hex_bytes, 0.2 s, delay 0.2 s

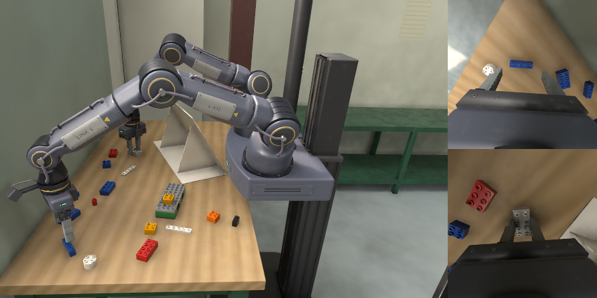R -373 618 1244, 0 100 0, 60 0 80, 30. L -402 562 653, 0 100 0, -65 0 76, 85. Base. Camera 1439, 2 43 90, 100 -4 0

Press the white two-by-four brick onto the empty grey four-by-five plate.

7F97E86F48097F581CFFF800800800800800800392800800800
